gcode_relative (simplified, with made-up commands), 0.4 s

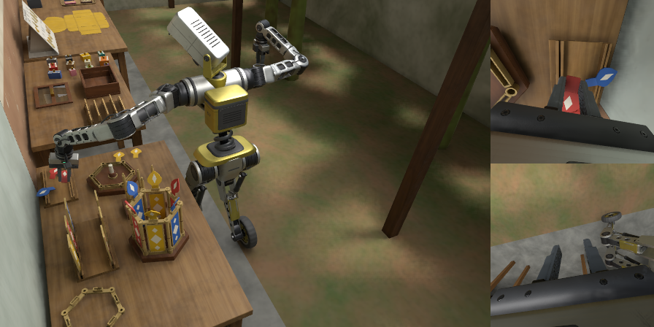R 345 -436 296, 0 0 -100, -100 9 0, 39. L 74 711 90, 3 21 -98, 24 95 21, 23. Base. Camera -1370 711 1233, 65 -42 -63, -50 -86 5

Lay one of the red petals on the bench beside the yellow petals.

T2 G91 G1 X47.0 Y-58.7 Z-3.5 A-5.5 B2.4 C-3.1 S18.3
